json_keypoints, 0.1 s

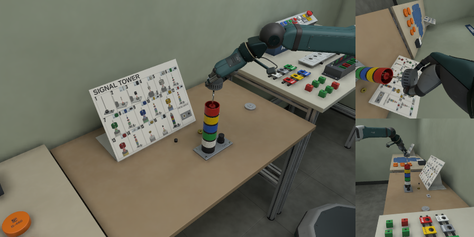R 785 31 331, 38 -43 -82, 76 65 1, 33, tips 15 13 124, 16 78 126, 6 45 63. Base. Camera 750 901 827, 15 -78 -61, -98 -19 1
{"arm": {"points": [739.6, 82.7, 429.9, 764.5, 14.0, 331.1, 804.8, 48.4, 331.5], "thumb": [15.2, 13.3, 124.2], "index": [15.8, 77.8, 125.6], "middle": [6.1, 44.6, 63.1]}, "base": [0.0, 0.0, 0.000]}

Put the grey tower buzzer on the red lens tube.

{"arm": {"points": [739.7, 82.7, 427.9, 770.3, 19.0, 329.0, 799.1, 43.6, 329.3], "thumb": [16.2, 29.0, 122.3], "index": [17.0, 62.2, 123.4], "middle": [6.1, 44.6, 63.0]}}
